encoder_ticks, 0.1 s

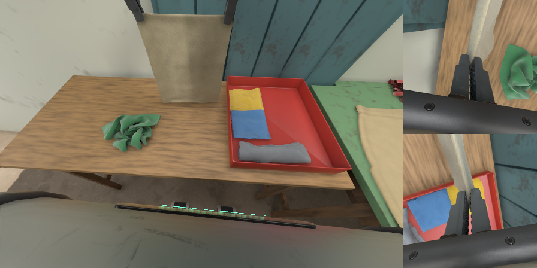R joints 122 12 -107 70 111 -76 -37, 551 -23 1140, 31 11 -94, 95 1 31, 6. L joints 113 41 -91 83 97 -89 -46, 545 209 1141, 30 -9 -95, -95 -4 -30, 4. Torso joints 411. Base. Head 5 58. Camera 108 6 1269, 53 5 -85, 9 -100 0
3435,2189,826,2849,3316,1178,1630,6,3328,2516,1014,2987,3155,1032,1521,4,411,0,0,2048,2106,2707

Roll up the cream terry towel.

3445,2161,827,2773,3296,1189,1594,7,3342,2483,1024,2919,3126,1051,1490,1,411,0,0,2048,2105,2707
